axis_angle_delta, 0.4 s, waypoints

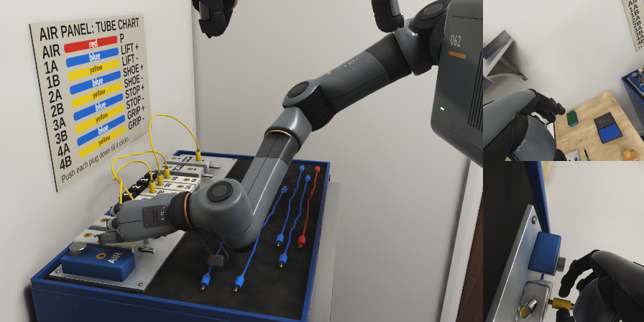R 689 -51 57, 60 -68 -42, 79 59 18, 6, tips 17 30 108, 25 59 109, 6 44 64, -14 43 57. L 421 332 441, 0 0 -100, -100 0 0, 96, tips 17 13 122, 29 -106 123, 6 -107 125, -18 -107 121. Base. Camera 460 652 453, 1 -94 -35, -100 -1 0

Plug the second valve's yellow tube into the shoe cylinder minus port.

right position: 0.3 -0.3 1.5; rotation: 0.95 0.32 0.02 25.2; gripper: 0.5; thumb: 0.1 0.1 -0.1; index: 0.0 0.2 0.0; middle: 0.0 -0.1 1.0; ring: 0.0 -0.3 1.0
left position: 0.0 0.0 0.0
base: 0.0 0.0 0.0
